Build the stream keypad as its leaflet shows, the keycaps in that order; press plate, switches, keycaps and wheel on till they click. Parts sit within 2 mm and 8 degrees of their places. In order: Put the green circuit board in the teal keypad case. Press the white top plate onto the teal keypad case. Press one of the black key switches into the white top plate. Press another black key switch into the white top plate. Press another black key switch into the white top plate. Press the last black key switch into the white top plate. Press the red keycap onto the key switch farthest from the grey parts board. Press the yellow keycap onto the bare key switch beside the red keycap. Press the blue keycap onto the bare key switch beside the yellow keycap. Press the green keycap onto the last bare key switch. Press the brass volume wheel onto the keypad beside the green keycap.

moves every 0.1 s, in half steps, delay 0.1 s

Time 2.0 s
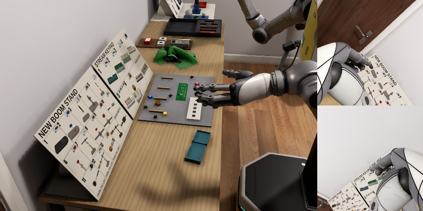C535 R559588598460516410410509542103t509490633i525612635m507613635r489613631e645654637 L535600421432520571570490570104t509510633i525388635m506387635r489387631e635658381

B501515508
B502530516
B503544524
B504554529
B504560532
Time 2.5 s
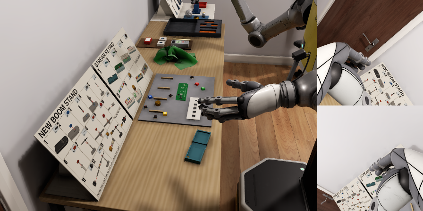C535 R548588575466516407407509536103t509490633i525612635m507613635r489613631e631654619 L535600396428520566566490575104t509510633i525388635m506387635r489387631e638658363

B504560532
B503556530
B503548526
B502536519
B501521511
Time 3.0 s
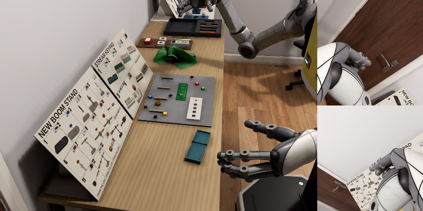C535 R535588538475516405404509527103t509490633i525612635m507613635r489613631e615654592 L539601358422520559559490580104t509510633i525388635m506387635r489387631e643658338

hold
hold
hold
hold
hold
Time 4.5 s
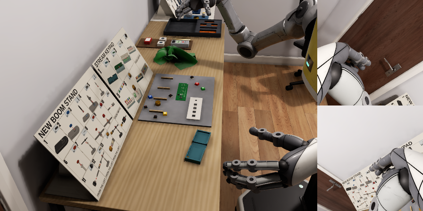C535 R533590534471524407406509532103t509490633i525612635m507613635r489613631e612651589 L539600354421520558558490581104t509510633i525388635m506387635r489387631e645658332

R501516504529524489500
R501516504530524488500
R500516503529524487500e488440534
R501518501529524484500e481438529
R501520501529526484500e475434526
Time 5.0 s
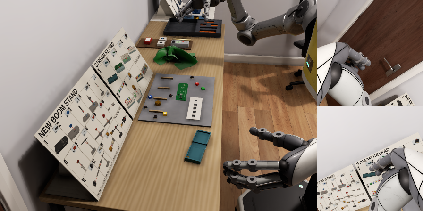C535 R532596536456552426417508555103t509490633i525612635m507613635r489613631e612636600 L539600354421520558558490581104t509510633i525388635m506387635r489387631e645658332

R500518503529526484500
R499518501527524482500
R497518503525524479500e466410519
R497520503522526479500e470394518
R498520504522528479500e467388512
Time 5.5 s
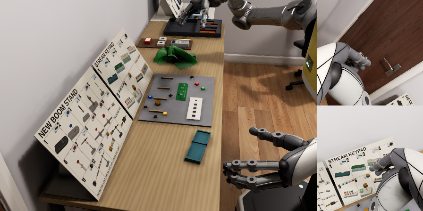C535 R531602537453572449432507573103t509490633i525612635m506613635r489613631e606620604 L539600354421520558557490581104t509510633i525388635m506387635r489387631e644658332

R498522504522526479500e462400501
R497522503520526478500e452414488
R496522504518528475500e447426479
R494524503516528473500e445432475
R494526503515528475500e455418474 Le499500499
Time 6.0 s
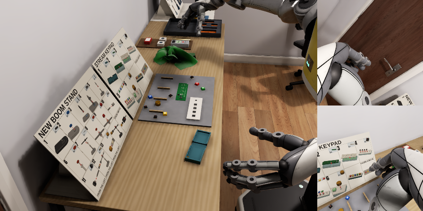C535 R530610539461589476456505590103t509490633i525612635m506613635r489613631e593592603 L539600354421520558557490581104t509510633i525388635m506387635r489387631e645658332

R496526504513528476500e464406474
R497524506512528475500e465406467
R496526507509530475500e465422464
R493530507509530475500e463434458
R491530508506532475500e464450460
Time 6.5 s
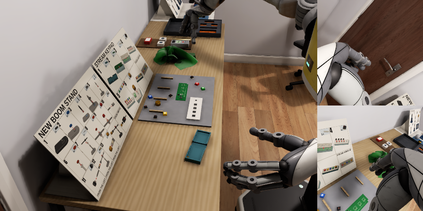C535 R528618541477597494482502598103t509490633i525612635m506613635r489613631e583570594 L539600354421520558557490581104t509510633i525388635m506387635r489387631e645658332

R494530508505532476500e466466461
R496532510503532477500e468476464
R493532510501532477500e468484464
R493534510499534479500e470496468
R493534510499534482500e472502471
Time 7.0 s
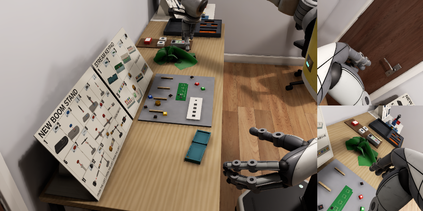C535 R527627544497600499513501599103t509490633i525612635m506613635r489613631e575565585 L539600354421520558557490581104t509510633i525388635m506387635r489387631e645658332

R494536511498534483500e477502475
R493536513496536484500e478496474
R495536513495536486500e479492473
R495538513495538489500e481494474
R494538514496538490500e484498477
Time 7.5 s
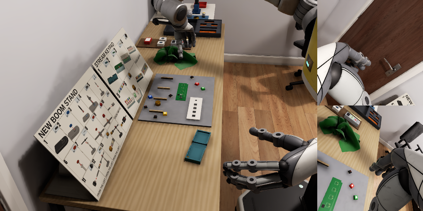C535 R525636546510599495542500591103t509490633i525612635m506613635r489613631e570564580 L539600354421520558557490581104t509510633i525388635m506387635r489387631e645658332

R494538514496538493500e484498477
R495538513496538496500e485504481
R495538513496538496500e488504484
R497540514496538498500e487522493
R497538514497540500500e494530503
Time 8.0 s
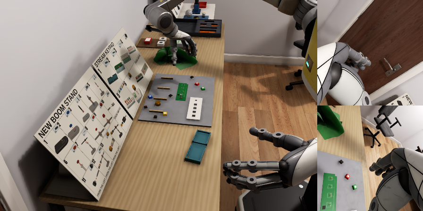C535 R523648549512598487573500568103t509490633i525612635m506613635r489613631e566565575 L539600354421520558558490581104t509510633i525388635m506387635r489387631e645658332

R498540513499540501500
R497540511501540501500
R498540510503538503500
R498538510503538503500
R498538510506538503500
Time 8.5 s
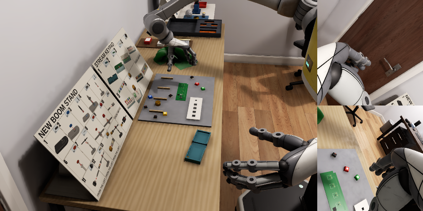C535 R522657551507599485591500541103t509490633i525612635m506613635r489613631e565572576 L539600354421520558558490581104t509510633i525388635m506387635r489387631e645658332

R497538508508538503500
R498540507508538503500
R498540507508540503500
R498538507511538503500
R500536506513536502500
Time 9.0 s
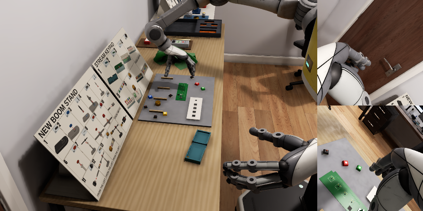C535 R520669554500600493600500503103t509490633i525612635m506613635r489613631e565582578 L539600354421520558558490581104t509510633i525388635m506387635r489387631e645658332

R500534503511534500500
R501532501508528500500
R501530501506518500500
R501528501
R501518501
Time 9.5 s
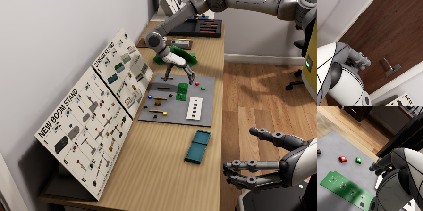C535 R520678554500600500598500482103t509490633i525612635m506613635r489613631e564589577 L539600354421520558558490581104t509510633i525388635m506387635r489387631e645658332

R501508501
hold
hold
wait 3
R504498502
hold
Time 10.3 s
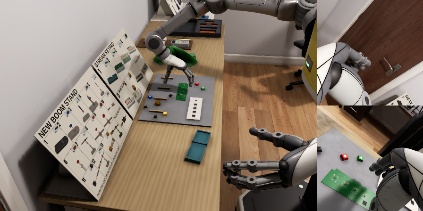C535 R520679554500600500598500482103t509490633i525612635m506613635r489613631e564589577 L539600354421520558558490581104t509510633i525388635m506387635r489387631e645658332

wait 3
R503498500r500491501
Rr499460495
Ri501500500r500434467
Rr500445446
Rr502474452
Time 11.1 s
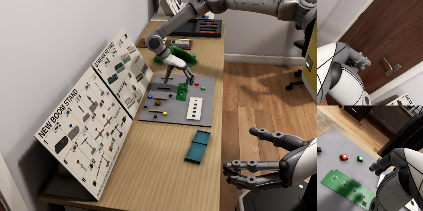C535 R520679554500600500598500482103t509490633i525612635m506613635r487569624e564589577 L539600354421520558558490581104t509510633i525388635m506387635r489387631e645658332

Rr501497474
Rr501500491
Rr500500495
R504502502t501505501i500496501m500497500
R508506503t501509501i500493501m500493500
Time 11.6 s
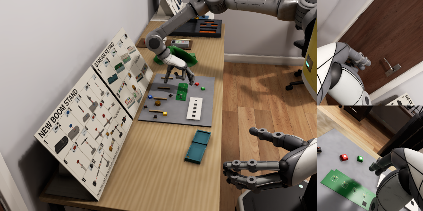C535 R520679554500600500598500482103t509490633i526612635m506613635r489544572e564589577 L539600354421520558558490581104t509510633i525388635m506387635r489387631e645658332

R513512502t502511500i500490500m500490500
R516514502t502510500i500490500m500489500
R516516502499500499500t502509500i500491499m500489500
R513518502t502510500i500491500m500489500
R511520500t502510500i500490500m500489500
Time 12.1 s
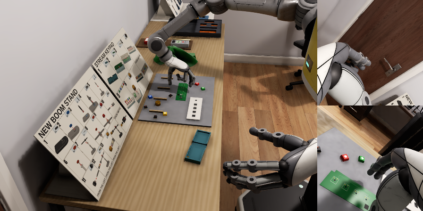C535 R523682555500600500598500482077t511505634i526598636m506599635r489544571e565591578 L539600354421520558558490581104t509510633i525388635m506387635r489387631e645658332

R511520500t502511500i500489500m500489500
R510520502t502510500i500489500m500490500
R507520502t500499500i500499500m500499500
R504520502t500509499i500495499m500495499r500500499
R503520500t500499500i500498500m500498500r501500500
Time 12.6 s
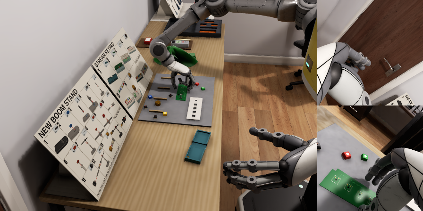C535 R525688555501600500598499482048t513518634i526583636m506584635r489544571e566594579 L539600354421520558558490581104t509510633i525388635m506387635r489387631e645658332

R503518500t500503500i500495500m500495500r500500501
R501512501t500504500i500498500m500498500r500500501
R501506501t501519497i499492499m500492498r500500497
Rt503531492i499486497m500487496
Rt502526493r500500497
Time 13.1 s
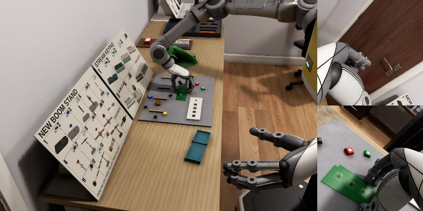C535 R525692555500600500598500482033t515527633i525576635m506577634r489544570e565596578 L539600354421520558558490581104t509510633i525388635m506387635r489387631e645658332

Rt499494501i501505501m500502501r500500502
R503504503500498497500t499493501m500502501
Rt499492501i500506501
Rt499492501
R503504503500500500500t498491501
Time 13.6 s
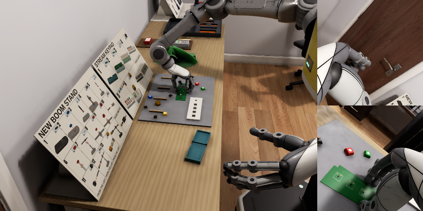C535 R525691555501600500598499483036t515527633i526579635m507579635r489544571e565597577 L540600354421520558558490581104t509510633i525388635m506387635r489387631e645658332

hold
Rt498491501
Rt500500501i500497500m500497500
Rt500503501i500495500m500495500
Rm500495500
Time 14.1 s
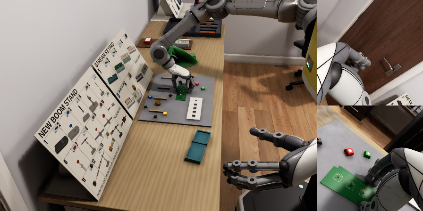C535 R525691555501600500598499483037t514525634i525579636m507578635r489544571e565596578 L539600354421520558558490581104t509510633i525388635m506387635r489387631e645658332

Rt501504500i500495500m500495500
Rt501505500i500495500m500501500
Rt500501500i500495500
Ri500497500
R504504502t501506499i500497499m500496499
R501500501t501510498i500496499m500494499r500500497
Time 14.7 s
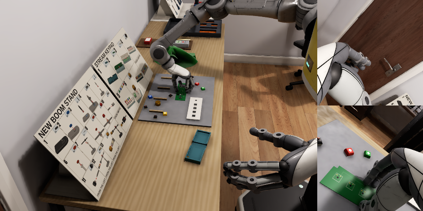C535 R525691555501600500598499483032t514526635i526572636m507576636r489544571e565596578 L539600354421520558558490581104t509510633i525388635m506387635r489387631e645658332

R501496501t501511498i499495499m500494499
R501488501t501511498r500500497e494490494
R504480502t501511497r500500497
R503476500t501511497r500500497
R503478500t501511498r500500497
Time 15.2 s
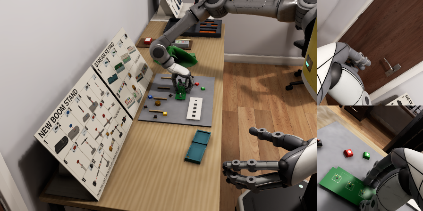C535 R525689555501600500598499483031t515526634i525572636m507575636r489544567e565593578 L539600354421520558558490581104t509510633i525388635m506387635r489387631e645658332

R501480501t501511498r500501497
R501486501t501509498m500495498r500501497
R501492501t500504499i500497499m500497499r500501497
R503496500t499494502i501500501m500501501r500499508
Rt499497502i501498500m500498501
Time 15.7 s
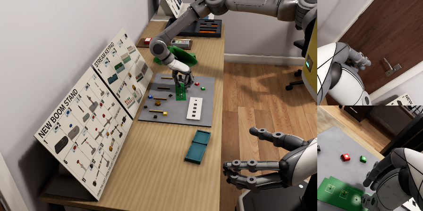C535 R525685555501600500598499483013t517538632i525566635m507568634r489545562e566591579 L539600354421520558558490581104t509510633i525388635m506387635r489387631e645658332

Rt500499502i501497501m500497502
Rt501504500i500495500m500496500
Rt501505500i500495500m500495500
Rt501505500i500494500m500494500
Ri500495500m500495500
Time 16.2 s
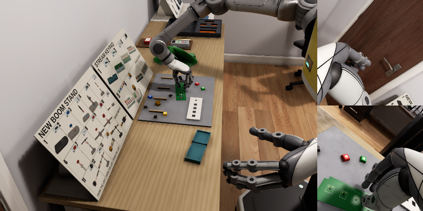C535 R525685555501600500598499483010t516537634i526562635m507565635r489543571e566591579 L539600354421520558558490581104t509510633i525388635m506387635r489387631e645658332

Rt501504500i500494500m500495500
Rt500499500i500504500m500502500
R499500501500496500500t499494500i500510500m500506500
R497502503500490500500t498490500i500514500m500510500
R494502503500486500500t498489500i500512500m500511500
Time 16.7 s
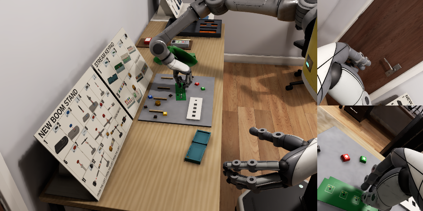C535 R525685555501600500599499485010t516537634i526564636m507564635r489543571e565592578 L539600354421520558558490581104t509510633i525388635m506387635r489387631e645658332

R493502501500484500500t498489500i500511500m500511500
R496502501500486500500t498491500i500509500m500510500
R499504501500488500500
R500510503
R501518501
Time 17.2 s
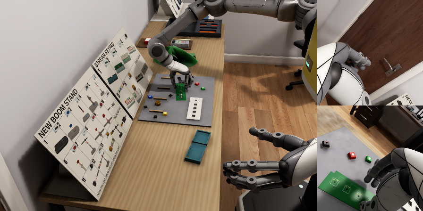C535 R523687555502600500600498497038t514524634i526578636m507579635r489543571e563593575 L539600354421520558558490581104t509510633i525388635m506387635r489387631e645658332

R503520500
R503518500
R501514501
R501510501
R501506501
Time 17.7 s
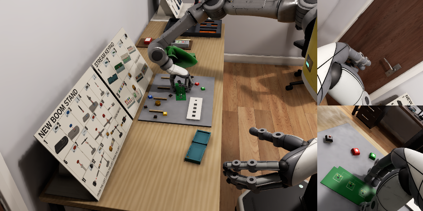C535 R523691555502600500600498497039t514523634i526579636m507579635r489543571e563596574 L539600354421520558558490581104t509510633i525388635m506387635r489387631e645658332

Rt500499500
hold
R501506501500500500500t500498500
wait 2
Rt500500501i500497500m500498500
Rt501503500i500494500m500495500
